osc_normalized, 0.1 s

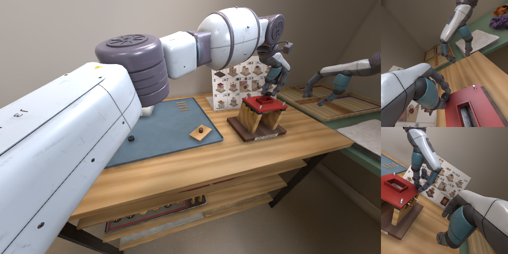R 704 -590 167, 11 5 -99, 99 11 11, 45, tips 22 25 153, 29 90 155, 6 91 154. L 781 -430 169, 0 0 -100, -31 95 0, 0, tips 7 -44 154, 37 -73 156, 9 -55 88. Camera 262 -9 405, 78 -8 -62, -11 -99 0

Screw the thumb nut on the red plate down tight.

[0.000, 0.000, 0.000, 0.000, 0.000, 0.000, 0.24, 0.000, 0.000, 0.000, 0.000, 0.000, 0.000, 0.000, 0.000, 0.000, 0.000, 0.000, 0.000, 0.000, 0.000, 0.000, 1.00, -0.015, 0.012, 0.000, 0.021, -0.010, 0.000, 0.000, 0.000, 0.000]
